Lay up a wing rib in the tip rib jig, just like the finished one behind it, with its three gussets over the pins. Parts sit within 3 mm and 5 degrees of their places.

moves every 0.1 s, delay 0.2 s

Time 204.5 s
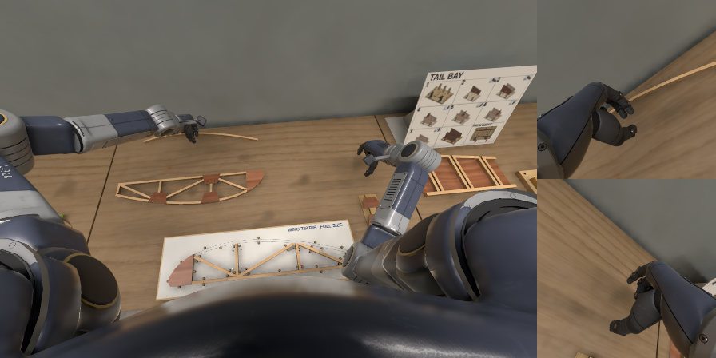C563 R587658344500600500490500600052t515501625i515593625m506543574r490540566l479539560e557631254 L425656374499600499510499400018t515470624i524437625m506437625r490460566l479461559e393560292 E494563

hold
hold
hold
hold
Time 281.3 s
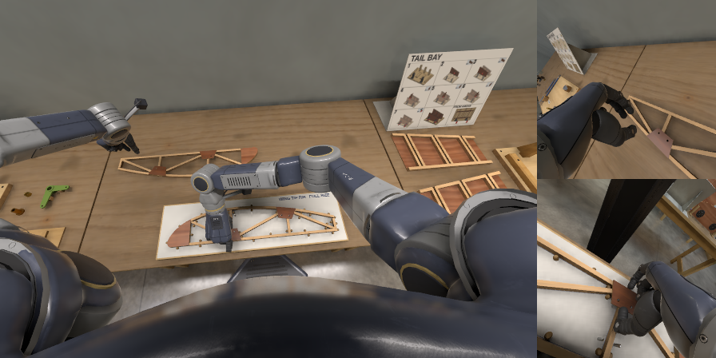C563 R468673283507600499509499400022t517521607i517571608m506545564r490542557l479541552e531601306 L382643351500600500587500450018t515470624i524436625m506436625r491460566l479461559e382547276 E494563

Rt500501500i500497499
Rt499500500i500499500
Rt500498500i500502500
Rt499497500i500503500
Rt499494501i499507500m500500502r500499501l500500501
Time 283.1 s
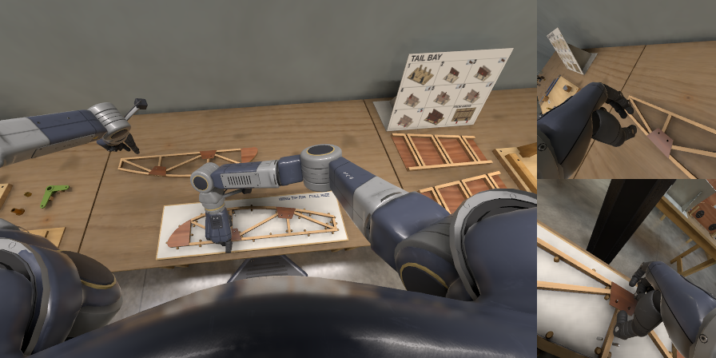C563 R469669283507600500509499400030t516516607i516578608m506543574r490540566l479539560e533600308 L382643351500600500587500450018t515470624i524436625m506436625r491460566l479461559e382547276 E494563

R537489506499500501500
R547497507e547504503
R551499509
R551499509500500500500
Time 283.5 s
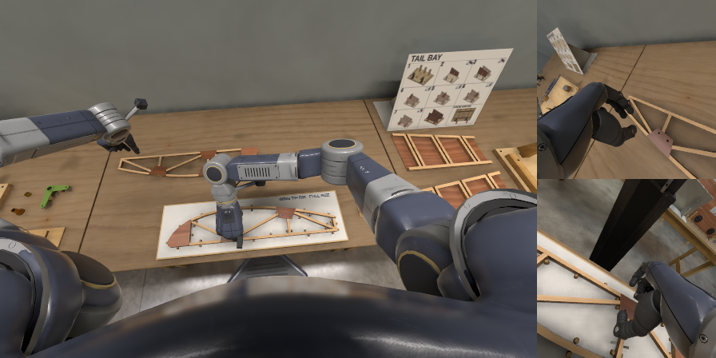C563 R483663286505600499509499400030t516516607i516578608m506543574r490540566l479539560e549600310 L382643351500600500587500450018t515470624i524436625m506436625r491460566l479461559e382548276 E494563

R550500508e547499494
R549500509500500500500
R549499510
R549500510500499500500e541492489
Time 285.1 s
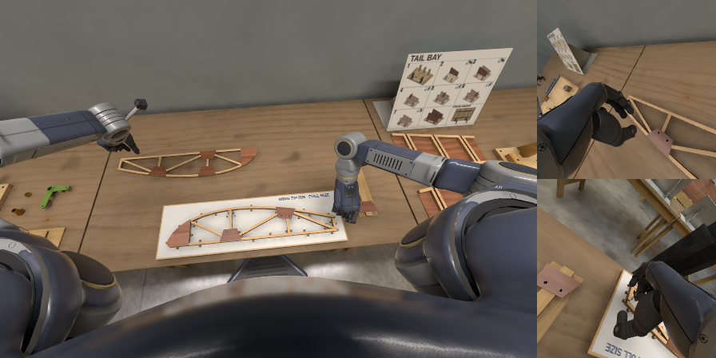C563 R569664304500600499509499400030t516516607i516578608m506543574r490540566l479539560e612584283 L382643351500600500587500450018t515470624i524436625m506436625r491460566l479461559e381548276 E494563

R546504511501500500500
R537512509
R524523505
R512526500
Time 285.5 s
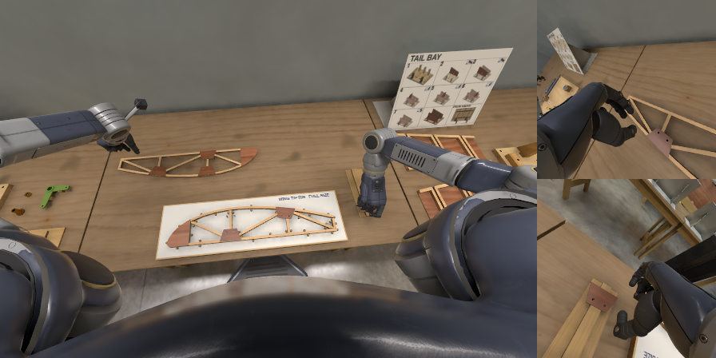C563 R589667309499600500509500400030t516516607i516578608m506543574r490540566l479539560e616580279 L382643351500600500587500450018t515470624i524436625m506436625r491460566l479461559e381548276 E494563

R504518499
R500509499
hold
hold
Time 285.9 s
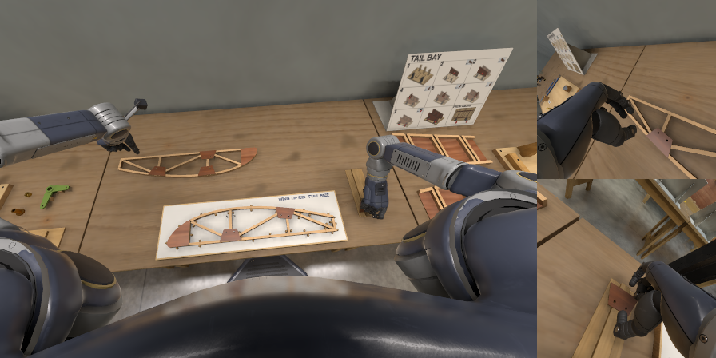C563 R592675309500600500509500400030t516516607i516578608m506543574r490540566l479539560e614584279 L382643351500600500587500450018t515470624i524436625m506436625r491460566l479461559e381548276 E494563

hold
R500500499
hold
R499500499
R499500499
hold
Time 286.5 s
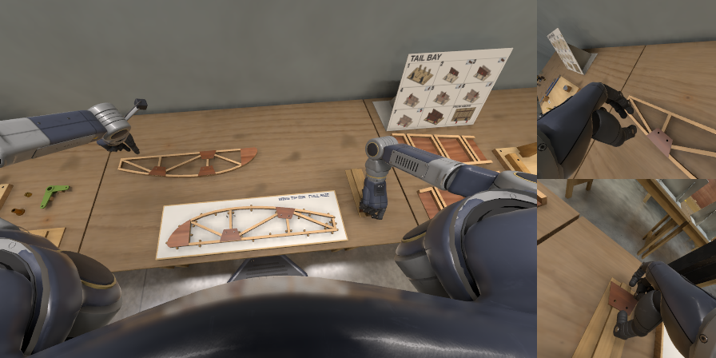C563 R592675309500600500509500400030t516516607i516578608m506543574r490540566l479539560e614585279 L382643351500600500587500450018t515470624i524436625m506436625r491460566l479461559e381548276 E494563

hold
R501500499
R501502499
R501504499
R500504499500499501500
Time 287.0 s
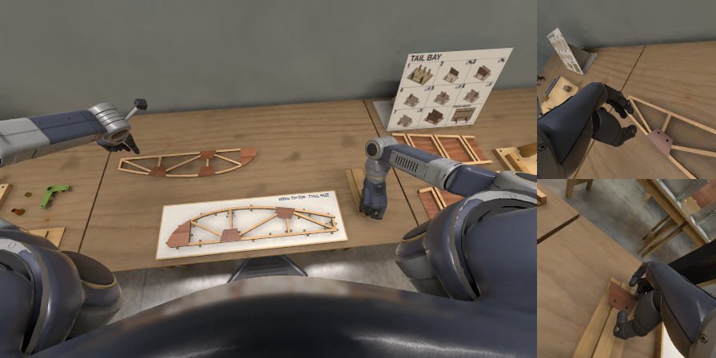C563 R592676309500600500509500400030t516516607i516578608m506543574r490540566l479539560e614585279 L382643351500600500587500450018t515470624i524436625m506436625r491460566l479461559e381548276 E494563

R500503499e499499504
R500503499
hold
hold
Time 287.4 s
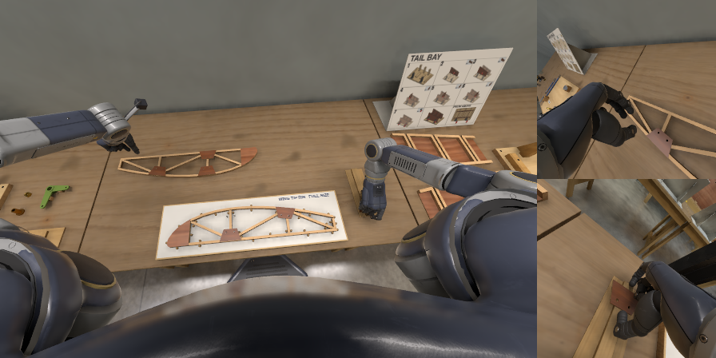C563 R592677309499600500510500400030t516516607i516578608m506543574r490540566l479539560e613585280 L382642351500600500587500450018t515470624i524436625m506436625r491460566l479461559e381548276 E494563

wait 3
R500500499
hold
R500501499
hold
R500501499
hold
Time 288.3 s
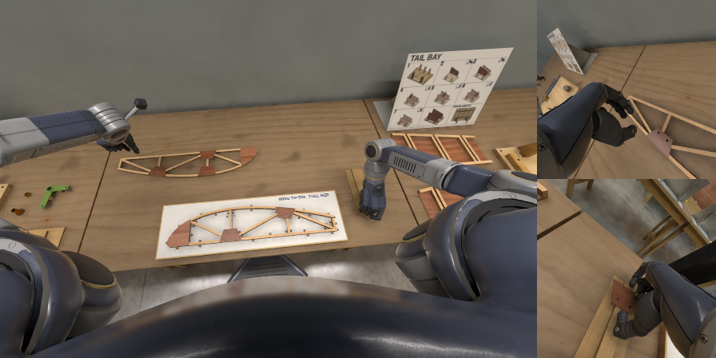C563 R592678309499600500510500400030t516516607i516578608m506543574r490540566l479539560e613585280 L382642351500600500587500450018t515470624i524436625m506436625r491460566l479461559e381547276 E494563

R500501499
hold
Ri500500499
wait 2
Rt501504499i501495500
hold
Rt501506500
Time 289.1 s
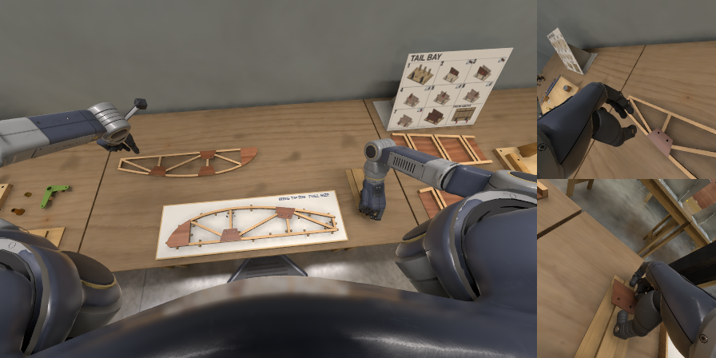C563 R592678310499600500510500400029t516516607i516577607m506543574r490540566l479539560e613585280 L382642351500600500587500450018t515470624i524436625m506436625r491460566l479461559e381548276 E494563

Ri500496501
Rt500503500i500496501
Rt500501500i500495501
Rt500499499i500499499m500500499
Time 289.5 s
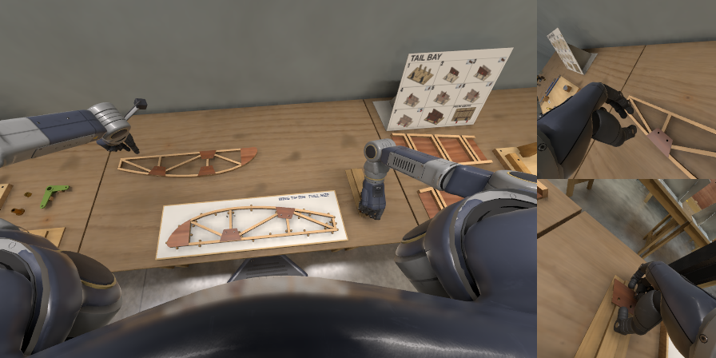C563 R592678309499600500510500400021t517521607i517571608m506543574r490540566l479539560e613585280 L382642351500600500587500450018t515470624i524436625m506436625r491460566l479461559e381548276 E494563

Rt500502499i501497499m500500497r500500497l500500497
Rl501500497
R500501499t500505499i500496499m500500497r500500497
Rm500500497r500500497l501500498
Rt500504499m500500497l500500498
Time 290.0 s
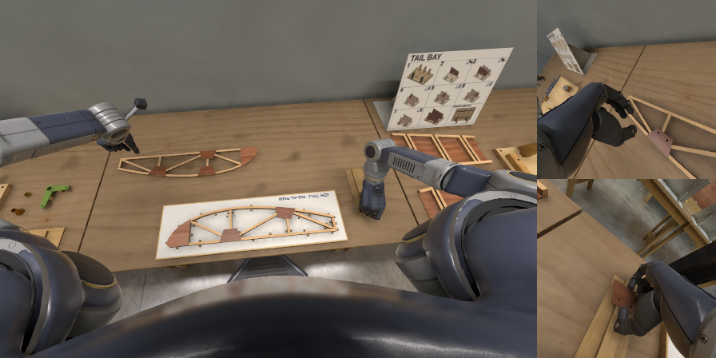C563 R592678309499600500510500400021t517521607i517571607m506543571r490540563l479539557e613585280 L382642351500600500587500450018t515470624i524436625m506436625r491460566l479461559e381548276 E494563

R500500499i501495499m500500497r500500497l500500498
hold
Rm500500497r500501498l500501498
hold
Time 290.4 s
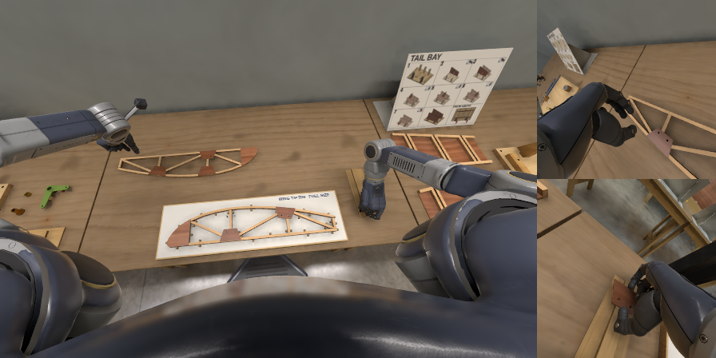C563 R592678309499600500510500400021t517521607i517571608m506543567r490540560l479539554e613585280 L382642351500600500587500450018t515470624i524436625m506436625r491460566l479461559e381548276 E494563

hold
R500498499m500501499r499501498l500501499
R501496499
R501493499
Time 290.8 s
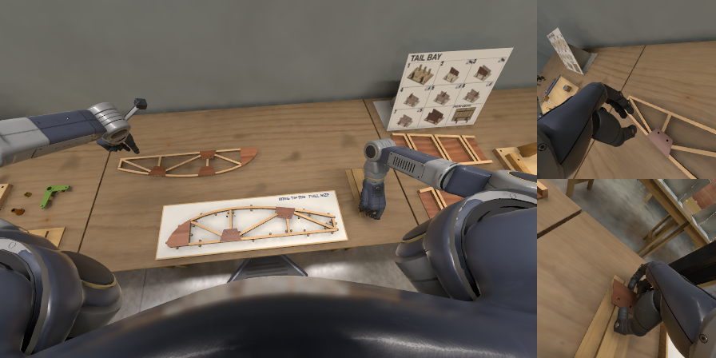C563 R592678309499600500510500400021t517521607i517571608m506544565r490541558l479541553e613585280 L382642351500600500587500450018t515470624i524436625m506436625r491460566l479461559e381547276 E494563

R500492499
R500491499
R500491499
R500490499
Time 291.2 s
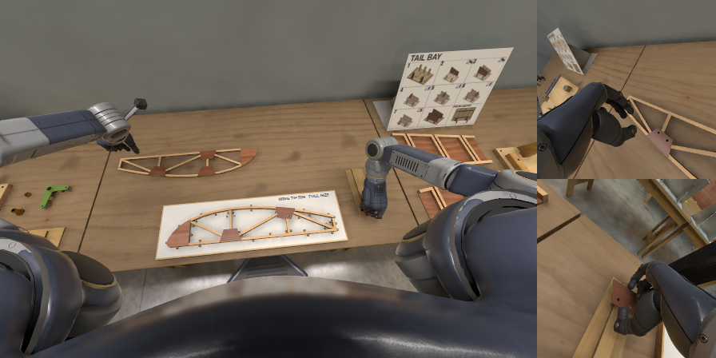C563 R592675309499600500510500400022t517521607i517571608m506544565r490542557l478541552e614584279 L382642351500600500587500450018t515470624i524436625m506436625r491460566l479461559e381547276 E494563

R500489499
R500489499
R500490498
R500493498
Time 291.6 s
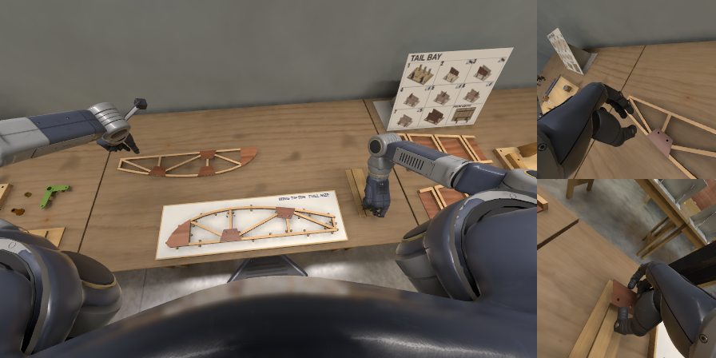C563 R592670309499600500510500400022t517521607i517571608m506544565r490542557l478541552e616581278 L382642351500600500587500450018t515470624i524436625m506436625r491460566l479461559e381547276 E494563

hold
hold
hold
R497499500500502500500
R493497500500505499500
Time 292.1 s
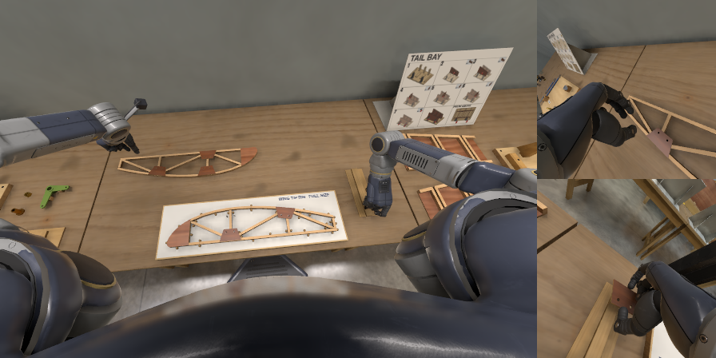C563 R592669309499600500510500400022t517521607i517571608m506544565r490542557l478541552e616581278 L382642351500600500587500450018t515470624i524436625m506436625r491460566l479461559e381547276 E494563

R487493501500508499500
R481490501500511500500e498500503
R478489501500514500500
R476489502501516500500
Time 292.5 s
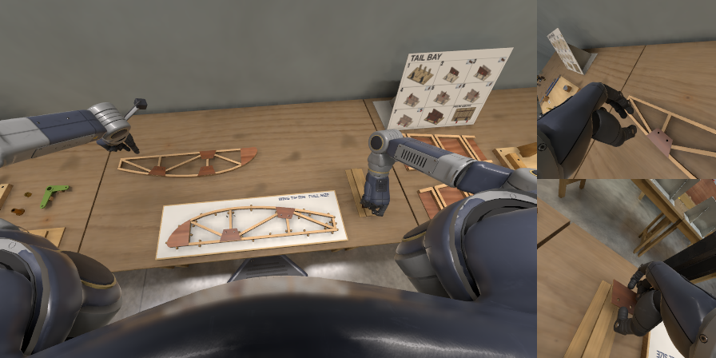C563 R588667310500600500500500400022t517521607i517571608m506544565r490542557l478541552e616581279 L382642351500600500587500450018t515470624i524436625m506436625r491460566l479461559e381547276 E494563

R475492502500517500500
R475495501500518500500
R476498501500517500500
R478500500500517500500e498508498
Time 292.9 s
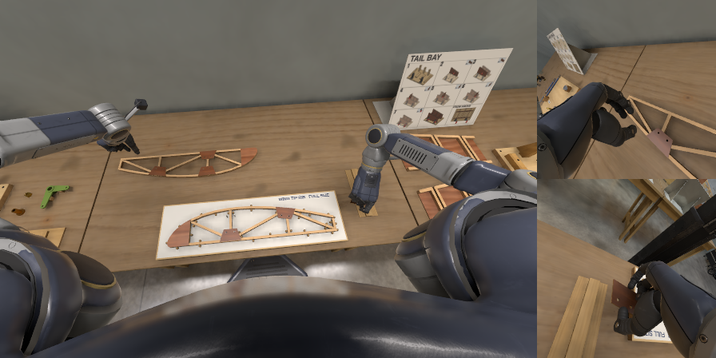C563 R577663311500600500476500403022t517521607i517571608m506544565r490542557l478541552e615584278 L382643351500600500587500450018t515470624i524436625m506436625r491460566l479461559e381548276 E494563

R478500501500517500500
R478499500500517501500
R477499500501517501500
R478499500501517500500
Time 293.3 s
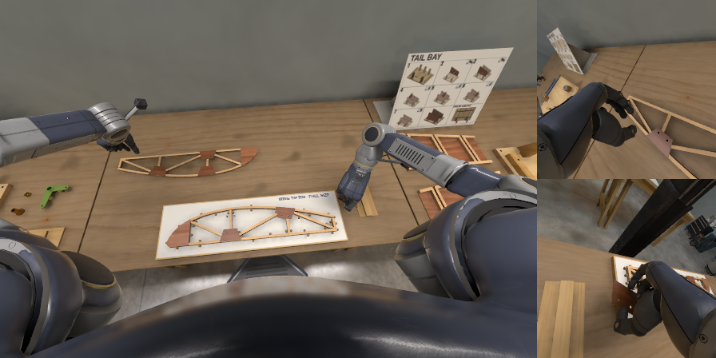C563 R567662312501600499451500413022t517521607i517571608m506544565r490542557l478541552e614588276 L382642351500600500587500450018t515470624i524436625m506436625r491460566l479461559e381547276 E494563

R478499499500517500500e498507495
R478499499500517500500
R478499500500517500500
R478499501501517501500
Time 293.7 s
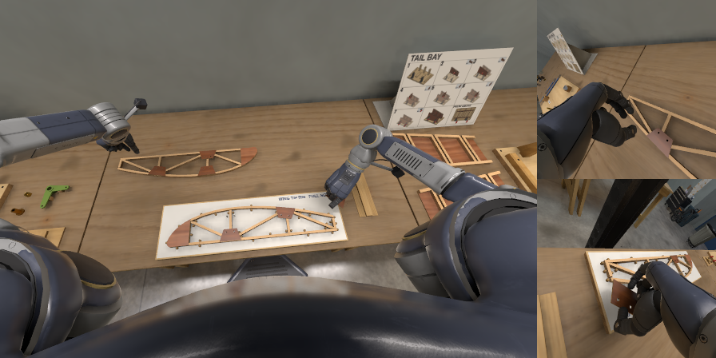C563 R557662312501600499430500428022t517521607i517571608m506544565r490542557l478541552e613592273 L382642351500600500587500450018t515470624i524436625m506436625r491460566l479461559e381548276 E494563

R478499500501517501500
R478499500500517500500
R478500500500516500500e497507495
R477501501500516500500
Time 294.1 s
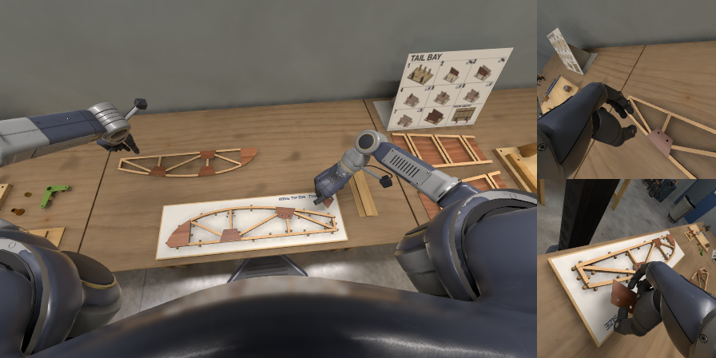C563 R547662313500600500414500449022t517521607i517571608m506544565r490542557l478541552e611596269 L382642351500600500587500450018t515470624i524436625m506436625r491460566l479461559e381548276 E494563

R478500500500517500500
R478499499501517500500
R478498498501517500500
R478498498500517500500
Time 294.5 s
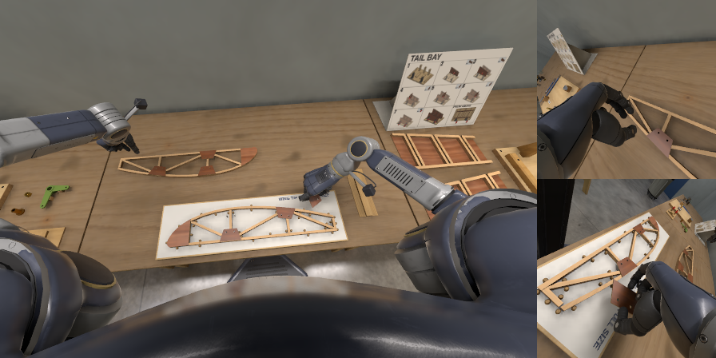C563 R537662313501600499404501473022t517521607i517571608m506544565r490542557l478541552e610600266 L382643351500600500587500450018t515470624i524436625m506436625r491460566l479461559e381548276 E494563

R478498498500517501500
R477500497500517501500
R476500496500517501500e493510495
R476500496500517500500
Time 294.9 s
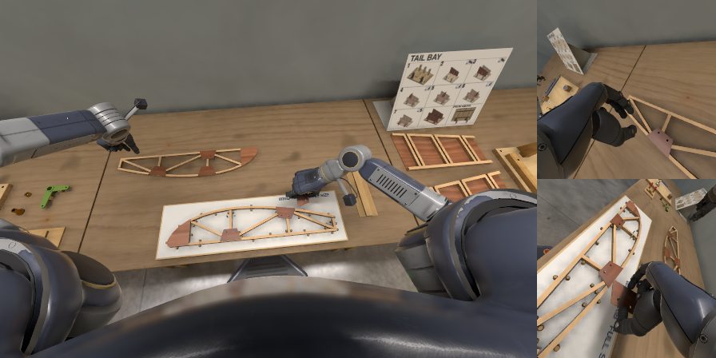C563 R527662313500600499400500499022t517521607i517571608m506544565r490542557l478541552e607604263 L382642351500600500587500450018t515470624i524436625m506436625r491460566l479461559e381548276 E494563

R477500496500517500500
R476500495500517501500
R476500495500517501500
R476499495500517500500
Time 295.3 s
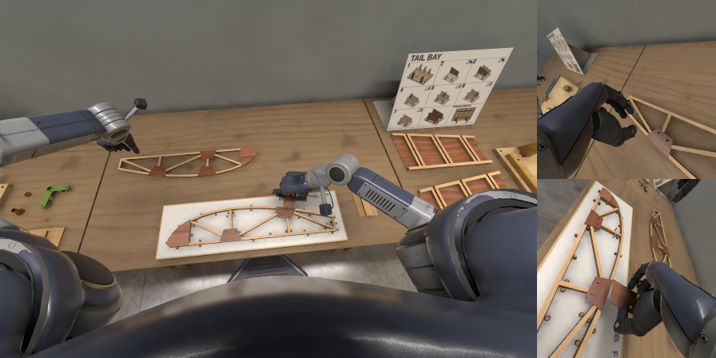C563 R516662312500600499403500525022t517521607i517571608m506544565r490542557l478541552e602610260 L382642351500600500587500450018t515470624i524436625m506436625r491460566l479461559e381548276 E494563

R476500494500517500500
R475501494501517501500
R476502494500517500500
R476501494500517500500
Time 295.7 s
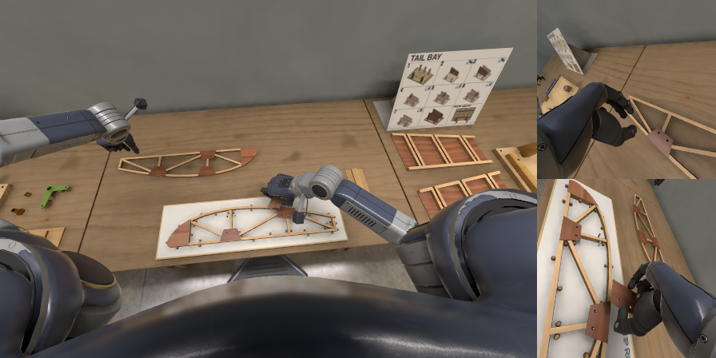C563 R505662310498600499413499549022t517521607i517571608m506544565r490542557l478541552e592619255 L382642351500600500587500450018t515470624i524436625m506436625r491460566l479461559e381548276 E494563

R476501495500517500500e475512497
R476501495500517500500e476510502
R477500494500517500500e475510502
R477500494501517500500
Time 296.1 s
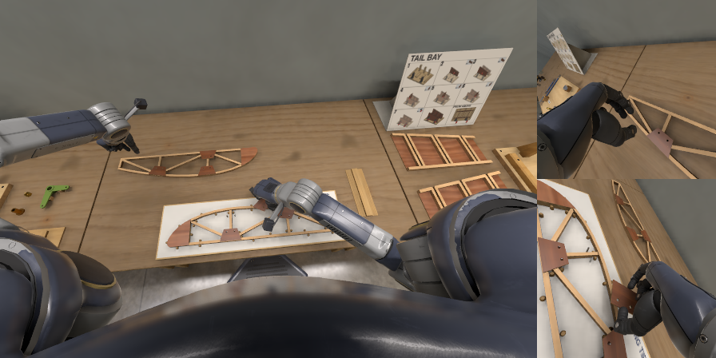C563 R494663308498600499428499570022t517521607i517571608m506544565r490542557l478541552e580625253 L382643351500600500587500450018t515470624i524436625m506436625r491460566l479461559e381548276 E494563

R478500494501517501500e471510499
R478500493500517501500
R477500494500517500500
R476500494500517500500
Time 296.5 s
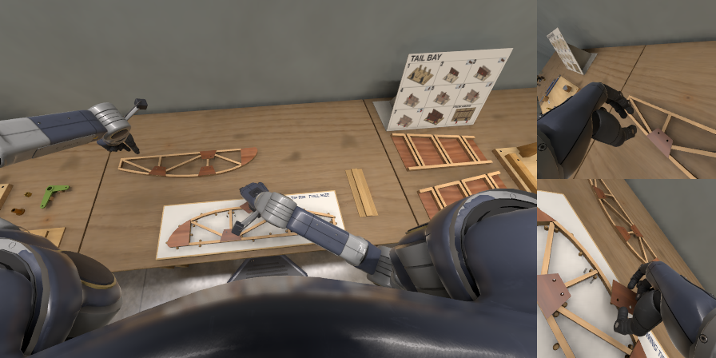C563 R483663305497600500449499586022t517521607i517571608m506544565r490542557l478541552e568629252 L382642351500600500587500450018t515470624i524436625m506436625r491460566l479461559e381548276 E494563

R476500494500518500500
R477501494500517500500e455499475
R481506494500514500500
R486513494500511500500
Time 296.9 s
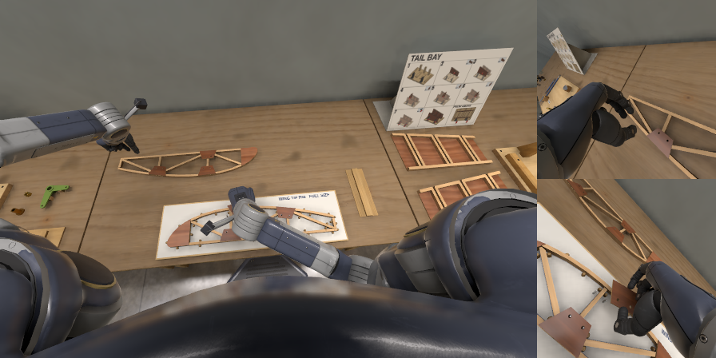C563 R472663304497600500474499597022t517521607i517571608m506544565r490542557l478541552e549631244 L382642351500600500587500450018t515470624i524436625m506436625r491460566l479461559e381547276 E494563

R494514500
R499512501500502501500
R502507501
R502502499
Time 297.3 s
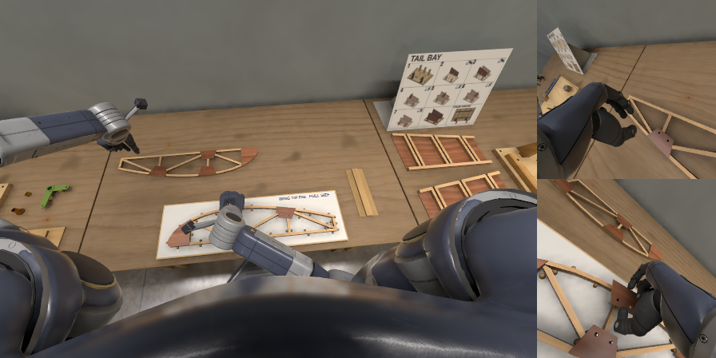C563 R467669302497600500487499599022t517521607i517571608m506544565r490542557l478541552e542630240 L382643351500600500587500450018t515470624i524436625m506436625r491460566l479461559e382548276 E494563

hold
hold
hold
hold
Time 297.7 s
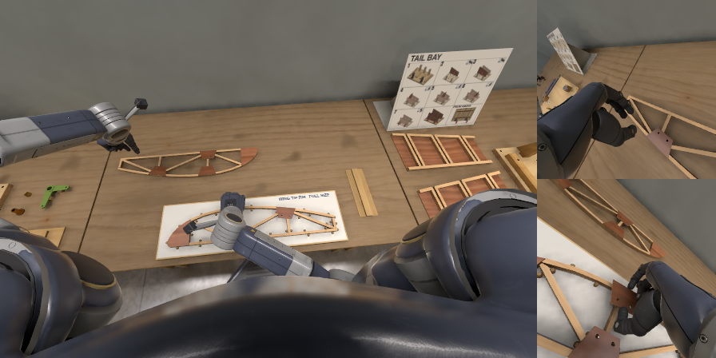C563 R467670302496600500487500599022t517521607i517571608m506544565r490542557l478541552e543630240 L382643351500600500587500450018t515470624i524436625m506436625r491460566l479461559e382548276 E494563

hold
hold
hold
R502499499
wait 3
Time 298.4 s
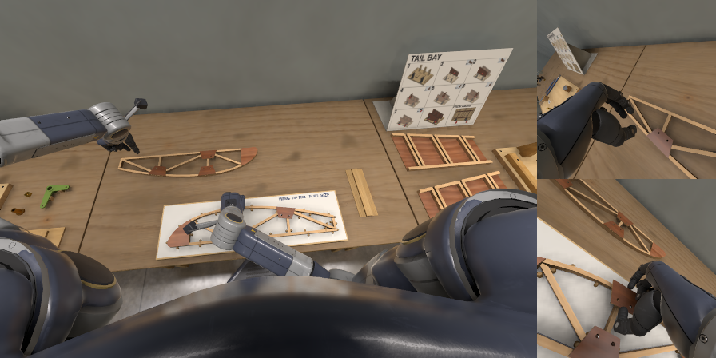C563 R467670302496600500487499599022t517521607i517571608m506544565r490542557l478541552e543630240 L382643351500600500587500450018t515470624i524436625m506436625r491460566l479461559e382548276 E494563

hold
R500500499
R500500499501500501500
R500501499501500502500
R500502499500500503500
R500502500500500503500
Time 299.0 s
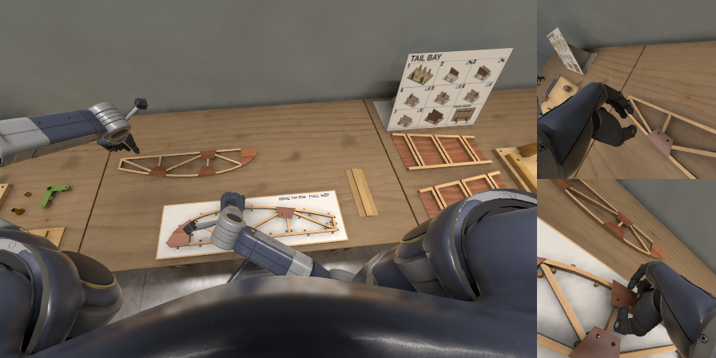C563 R467670302496600501487499599022t517521607i517571608m506544565r490542557l478541552e544630240 L382643351500600500587500450018t515470624i524436625m506436625r491460566l479461559e382548276 E494563

R501501500
R501502499
hold
hold
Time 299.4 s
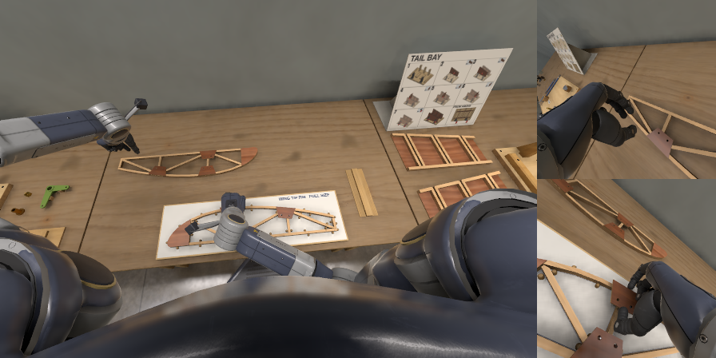C563 R466671303492600501487498599022t517521607i517571608m506544565r490542557l478541552e545630241 L382643351500600500587500450018t515470624i524436625m506436625r491460566l479461559e382548276 E494563

R501500499
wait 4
R502500499
hold
R502500499
